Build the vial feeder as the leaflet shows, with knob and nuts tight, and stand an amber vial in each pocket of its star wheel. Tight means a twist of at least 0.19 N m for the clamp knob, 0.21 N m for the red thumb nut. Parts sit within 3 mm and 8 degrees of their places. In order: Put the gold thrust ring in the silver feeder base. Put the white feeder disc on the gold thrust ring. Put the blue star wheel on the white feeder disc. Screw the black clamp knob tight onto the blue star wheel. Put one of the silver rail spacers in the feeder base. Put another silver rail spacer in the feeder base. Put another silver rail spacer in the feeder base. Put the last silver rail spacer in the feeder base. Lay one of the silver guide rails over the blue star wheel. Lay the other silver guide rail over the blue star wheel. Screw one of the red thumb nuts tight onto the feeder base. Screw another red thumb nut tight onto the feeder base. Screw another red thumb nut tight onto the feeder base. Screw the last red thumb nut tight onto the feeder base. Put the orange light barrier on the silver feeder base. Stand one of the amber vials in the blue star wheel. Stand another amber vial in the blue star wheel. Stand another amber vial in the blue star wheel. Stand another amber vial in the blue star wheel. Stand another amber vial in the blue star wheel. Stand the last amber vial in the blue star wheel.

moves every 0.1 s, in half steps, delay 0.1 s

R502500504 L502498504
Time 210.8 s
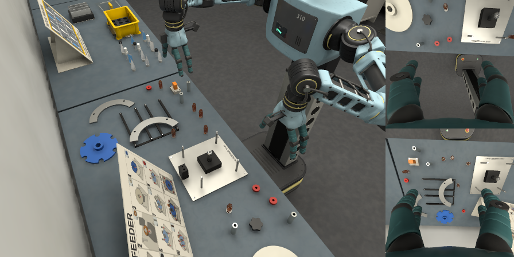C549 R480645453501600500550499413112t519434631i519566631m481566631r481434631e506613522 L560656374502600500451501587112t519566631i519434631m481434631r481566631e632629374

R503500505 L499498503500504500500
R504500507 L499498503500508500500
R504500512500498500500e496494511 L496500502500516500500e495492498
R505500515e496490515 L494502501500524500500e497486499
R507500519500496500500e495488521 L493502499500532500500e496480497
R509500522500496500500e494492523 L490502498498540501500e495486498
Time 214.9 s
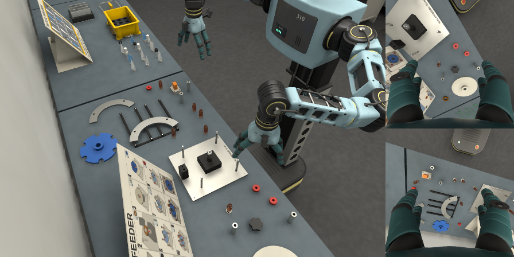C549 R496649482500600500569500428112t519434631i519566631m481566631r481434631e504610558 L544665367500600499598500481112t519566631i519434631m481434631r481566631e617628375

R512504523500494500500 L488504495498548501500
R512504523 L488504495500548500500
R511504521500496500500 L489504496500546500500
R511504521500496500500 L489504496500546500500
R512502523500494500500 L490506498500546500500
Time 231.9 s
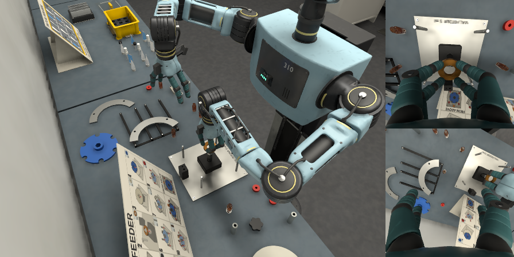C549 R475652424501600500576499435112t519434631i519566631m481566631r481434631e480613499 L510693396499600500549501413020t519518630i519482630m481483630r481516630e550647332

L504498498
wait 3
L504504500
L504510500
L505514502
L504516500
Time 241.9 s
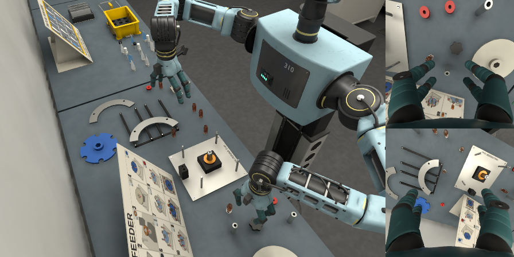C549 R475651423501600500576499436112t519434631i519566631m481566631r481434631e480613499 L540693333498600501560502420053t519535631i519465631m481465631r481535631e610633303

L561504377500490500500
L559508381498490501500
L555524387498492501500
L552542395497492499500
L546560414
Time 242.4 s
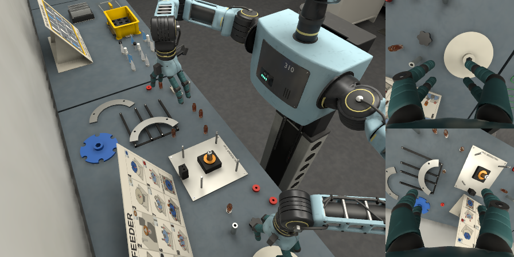C549 R475651423501600500576499436112t519434631i519566631m481566631r481434631e480613499 L551694308498600501565502424053t519535631i519465631m481465631r481535631e626624306

L538574438
L527576464
L516572483
L509558495
L504542500
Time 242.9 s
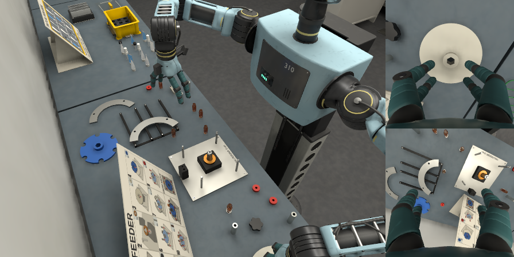C549 R475651423501600500576499435112t519434631i519566631m481566631r481434631e480613499 L558706296498600500567501426053t519535631i519465631m481465631r481535631e628624307

L503524501
hold
hold
hold
hold
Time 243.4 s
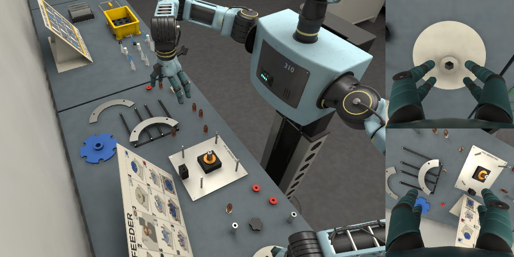C549 R475651423501600500576499436112t519434631i519566631m481566631r481434631e480613499 L558713295498600500567501426053t519535631i519465631m481465631r481535631e627626306

hold
hold
L500498504
L498498505
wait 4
L501502502
L503506501
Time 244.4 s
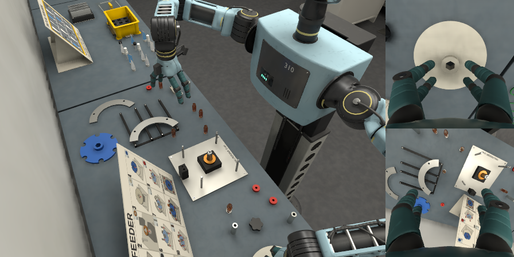C549 R475651423501600500576499436112t519434631i519566631m481566631r481434631e480613499 L558713296498600500567501426053t519535631i519465631m481465631r481535631e627626306

L504510503
L504512503
L502514504
L501514502
L499516503
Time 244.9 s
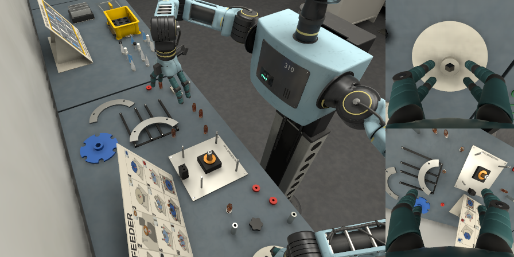C549 R475651423501600500576499436112t519434631i519566631m481566631r481434631e480613499 L558715296498600500567501426053t519535631i519465631m481465631r481535631e627627306

L499516503
L499516503
L501514502
L501516502
L501516502
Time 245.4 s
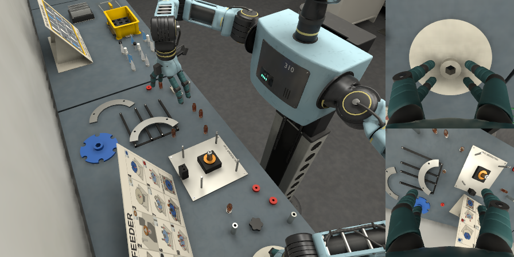C549 R475651423501600500576499436112t519434631i519566631m481566631r481434631e480613499 L558719296498600500567501426053t519535631i519465631m481465631r481535631e626628306

L500516500
L500512500
L500508500
L501504502
L501502502
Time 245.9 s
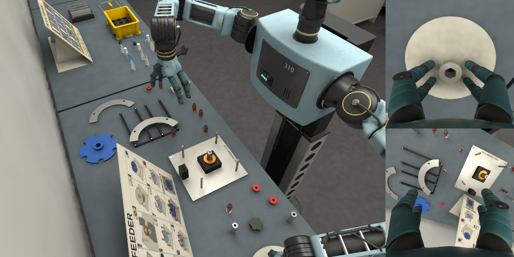C549 R475651423501600500576499436112t519434631i519566631m481566631r481434631e480613499 L558722296498600500567501426053t519535631i519465631m481465631r481535631e625630306

hold
hold
L501498502
Lr500499500
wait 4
Lt500495500i500505500m500505500r500495500
hold
Lt500495500i500505500m500505500r500495500
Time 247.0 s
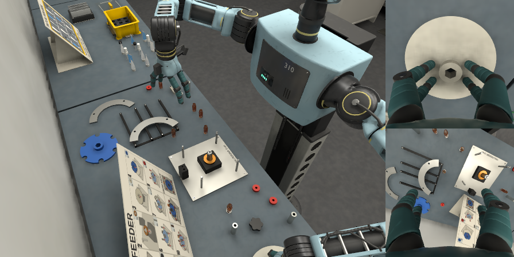C549 R475651423501600500576499436112t519434631i519566631m481566631r481434631e480613499 L558722296498600500567501426050t519533631i519467631m481466631r481533631e625630306

Lt500495500i500505500m500505500r500495500
Lt500495500i500505500m500505500r500495500
Lt500495500i500505500m500506500r500495500
Lt500495500i500505500m500506500r500495500
Lt500495500i500505500m500506500r500495500
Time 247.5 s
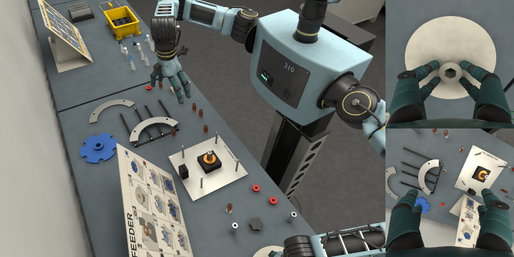C549 R475651423501600500576499436112t519434631i519566631m481566631r481434631e480613499 L558722296498600500567501426035t519525631i519474631m481474631r481527631e625630306

Lt499500500i500505500m500506500r500495500
L501500502t500501500i500505500m500506500r500495500
Li500500501m500506500r500495500
Li500499500m500506500r500495500
Lm500506500r500499500
Lt500494498i500510497m500509497r500491497
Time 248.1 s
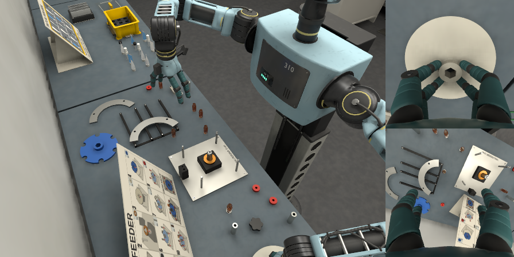C549 R475651423501600500576499435112t519434631i519566631m481566631r481434631e480613499 L558721296498600500567501426031t519525631i519477632m481481632r481521632e625630306

Lt500487496i500520493m500518492r500481493
Lt500484495i500524491m500522489r500476490
Lr500479491
Lm500519491
Li500524490
Lt499485495m500519491
Li500525490r500480491
L501494502i500525489m500520491
L502482504t499484494i500526489m500521490r500479490
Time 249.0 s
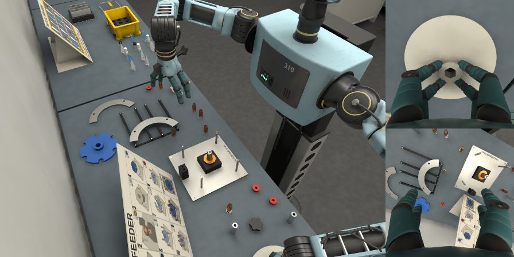C549 R475651423501600500576499436112t519434631i519566631m481566631r481434631e480613499 L558722296498600500567501426026t519522630i519480631m481486630r481517630e625630306

L502466504
L504446503
L504428503
L504410500
L501402502500498500500
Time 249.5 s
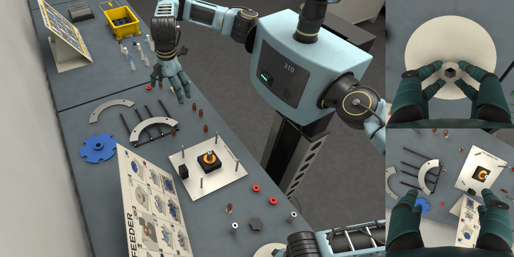C549 R475651423501600500576499436112t519434631i519566631m481566631r481434631e480613499 L558714296498600500567501426026t519522630i519480631m481486630r481516630e627627306

L500400504
L493406517500500500500
L483416533
L472430550500504500500
L464450565
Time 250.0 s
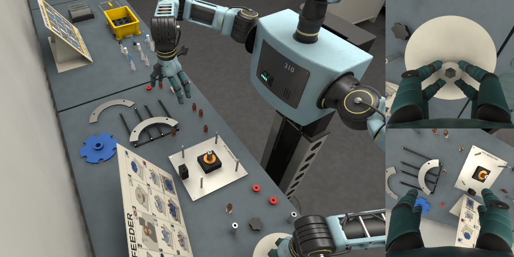C549 R475651423501600500576499436112t519434631i519566631m481566631r481434631e480613499 L557696298498600499567501426026t519522630i519480631m481486630r481516630e631621308

L460466576500506500500
L459480583500506500500
L459490588500506500500
L460496590502506499500i500526488m500520491r500480491
L461498591502506499500
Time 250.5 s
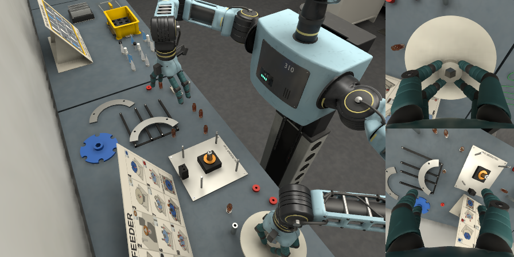C549 R475651423501600500576499436112t519434631i519566631m481566631r481434631e480613499 L549691313498600499565500424026t519522630i519480631m481486630r481516630e625625305

L460498594500506500500
L459498597501506502500
L459500597501506502500e424540491
L459498597501506502500e418540497
L457494596500506500500e410538499
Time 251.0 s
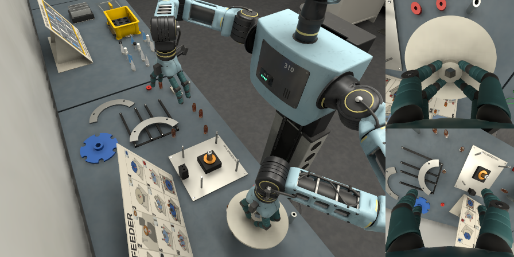C549 R475652423501600500576500436112t519434631i519566631m481566631r481434631e480613499 L542691329498600499562500422026t519522630i519480631m481486630r481516630e613633303

L456490594500506500500
L455492592500506500500
L457494591501508502500
L457496591
L458494591503508501500
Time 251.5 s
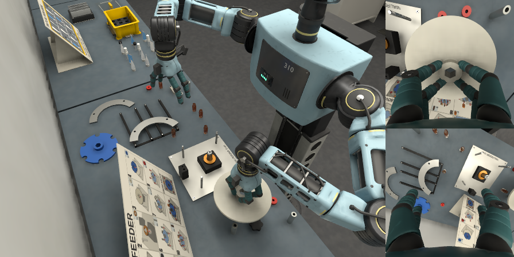C549 R475652423501600500576499435112t519434631i519566631m481566631r481434631e480613499 L532690349498600499558500419026t519522630i519480631m481486630r481516630e595641304

L461494591
L463496590500506500500
L462498593500506500500
L461498591501508502500i500527488m500519492r500481492e407500542
L461498591501506502500e410490543
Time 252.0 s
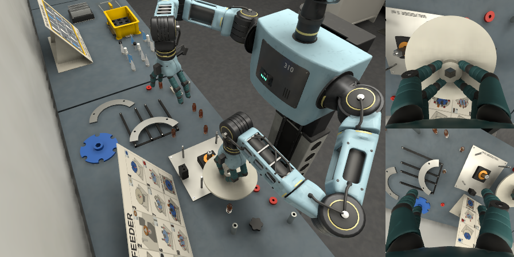C549 R475652424501600500576499435112t519434631i519566631m481566631r481434631e480613499 L525690365499600499555500417026t519522630i519480631m481486630r481516630e576647311

L461498591501506502500
L462498593501506502500
L463498590501506502500
L467502582
L471506571501504502500
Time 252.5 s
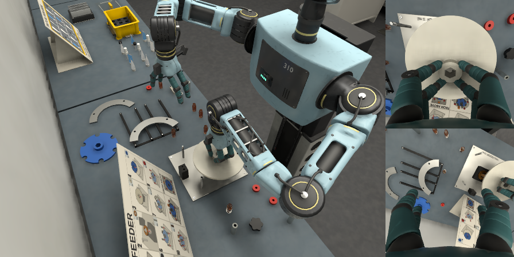C549 R475652424501600500576499435112t519434631i519566631m481566631r481434631e480613499 L516690385499600499551500414026t519522630i519480631m481487630r481516630e559646322

L475508557
L481510543
L486510530
L492506520
L496502511
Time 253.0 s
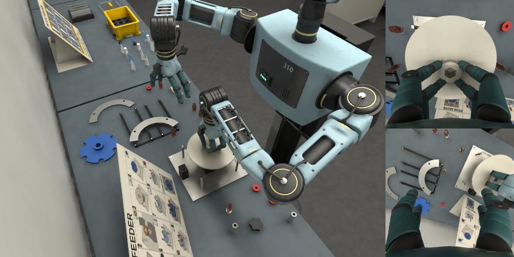C549 R475652424501600500576499436112t519434631i519566631m481566631r481434631e480613499 L511693395498600499550500413026t519522630i519480631m481487630r481516630e551648331

Li501527487m501518491r501481492
L501498502
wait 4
L504498498
L505498497
hold
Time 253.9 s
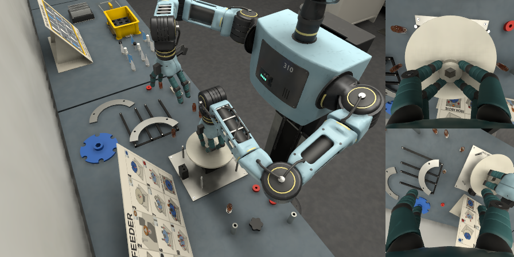C549 R475652424501600500576499436112t519434631i519566631m481566631r481434631e480613499 L510693396498600500550501413026t519522630i519480631m481487630r481516630e550648332

L505498497
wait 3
L502500499
L500504500502502499500i501528486m501517492r501482492
L500510500504504498500
L498512501
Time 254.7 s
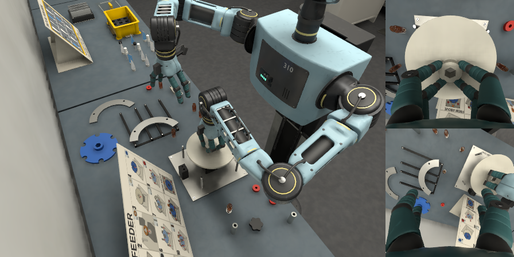C549 R475652424501600500576499436112t519434631i519566631m481566631r481434631e480613499 L511694396498600500550501413026t519522630i519480630m481487630r481516630e551648332

L499514498
L500512500
L502514499
L503514501
L502514499
